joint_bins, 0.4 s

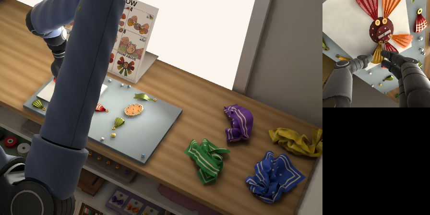R joints 134 -4 -132 113 -52 29 -132, 635 47 58, 6 -27 -96, 83 -52 20, 22, tips 0 -20 175, 15 21 177, -15 26 178. Torso joints 554. Camera -436 -730 1416, 63 27 -73, 47 -88 8

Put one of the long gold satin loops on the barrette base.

127 128 127 128 128 127 128 11 128 128 128 128 128 128 128 128 128 128
